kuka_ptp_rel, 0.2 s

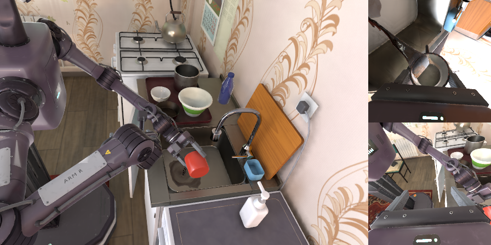R joints 51 82 -40 117 -72 51 -136, 371 -194 1108, -16 82 -54, 99 13 -10, 110. L joints 44 7 -64 69 -11 -15 -23, 631 -188 914, 60 -71 -37, 53 1 85, 82. Torso joints 743. Camera 359 -746 1707, 23 69 -69, 97 -21 13

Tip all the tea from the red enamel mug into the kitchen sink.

R: PTP_REL {A1 -0.27, A2 0.02, A3 -0.19, A4 -0.02, A5 0.23, A6 -0.18, A7 -0.21}
L: PTP_REL {A1 -2.62, A2 -0.70, A3 1.42, A4 -0.36, A5 3.74, A6 2.17, A7 3.78}
L: GRIP(72.6)
SET_torso({t1 2.3})
